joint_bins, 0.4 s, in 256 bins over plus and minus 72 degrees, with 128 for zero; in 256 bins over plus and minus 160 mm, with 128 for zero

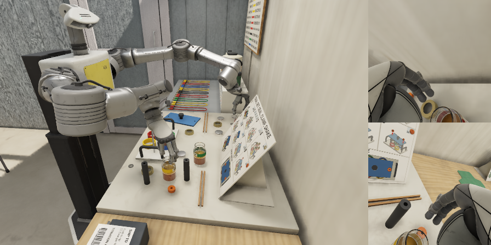R joints 78 66 -78 128 -120 104 -52, 490 -258 125, 0 0 -100, 64 -77 0, 65, tips 12 10 134, 26 91 136, 7 91 135, -11 44 72. L joints 93 36 -96 54 -108 70 -96, 816 180 126, 0 0 -100, -77 -64 0, 65, tips 12 -10 134, 25 -92 136, 7 -91 135, -11 -44 71. Torso joints 701. Base. Camera 650 -870 583, -13 88 -46, 99 13 -2

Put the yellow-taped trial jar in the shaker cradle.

125 126 126 127 125 127 130 137 129 132 128 128 124 128 128 124 128 128 128 128 128 128 128 128 128 128 128 161 128 128 128 128 128 128 128 128 128 128 128 128 128 128 128 128
